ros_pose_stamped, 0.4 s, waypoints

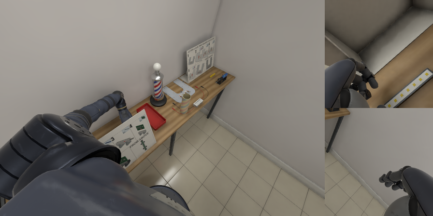R 459 -383 469, 0 0 -100, 100 0 0, 96, tips 15 -12 123, 21 106 124, 4 106 125, -13 107 122, -28 104 102. L 327 484 48, -8 3 -100, 41 91 0, 17, tips 17 -24 106, 17 -70 108, 6 -44 75, -10 -40 66, -22 -39 60. Base. Head 34 52. Camera 112 42 806, 51 34 -79, 56 -83 0
right_pose: {position: {x: 0.4589, y: -0.3825, z: 0.4689}, orientation: {x: 0.707, y: 0.707, z: 0.000, w: 0.000}}
right_gripper: {position: 0.0960}
right_thumb: {thumb_x: 0.0150, thumb_y: -0.0120, thumb_z: 0.1231}
right_index: {index_x: 0.0211, index_y: 0.1056, index_z: 0.1242}
right_middle: {middle_x: 0.0040, middle_y: 0.1062, middle_z: 0.1253}
right_ring: {ring_x: -0.0125, ring_y: 0.1067, ring_z: 0.1216}
right_little: {little_x: -0.0281, little_y: 0.1044, little_z: 0.1022}
left_pose: {position: {x: 0.3272, y: 0.4845, z: 0.0484}, orientation: {x: -0.212, y: -0.976, z: -0.008, w: 0.045}}
left_gripper: {position: 0.0171}
left_thumb: {thumb_x: 0.0167, thumb_y: -0.0245, thumb_z: 0.1061}
left_index: {index_x: 0.0172, index_y: -0.0695, index_z: 0.1080}
left_middle: {middle_x: 0.0060, middle_y: -0.0435, middle_z: 0.0746}
left_ring: {ring_x: -0.0098, ring_y: -0.0401, ring_z: 0.0664}
left_little: {little_x: -0.0216, little_y: -0.0390, little_z: 0.0596}
base: {forward: 0.0000, left: 0.0000, turn_left: 0.000}
head: {pan: 0.592, tilt: 0.907}

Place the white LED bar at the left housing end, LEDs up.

right_pose: {position: {x: 0.4592, y: -0.3825, z: 0.4688}, orientation: {x: 0.707, y: 0.707, z: 0.000, w: 0.000}}
left_pose: {position: {x: 0.3226, y: 0.4863, z: -0.0040}, orientation: {x: -0.211, y: -0.977, z: -0.010, w: 0.042}}
left_gripper: {position: 0.0168}
left_thumb: {thumb_x: 0.0168, thumb_y: -0.0250, thumb_z: 0.1054}
left_index: {index_x: 0.0172, index_y: -0.0688, index_z: 0.1076}
left_middle: {middle_x: 0.0060, middle_y: -0.0436, middle_z: 0.0748}
left_ring: {ring_x: -0.0098, ring_y: -0.0401, ring_z: 0.0666}
left_little: {little_x: -0.0208, little_y: -0.0390, little_z: 0.0596}
base: {forward: 0.0002, left: 0.0000, turn_left: 0.000}
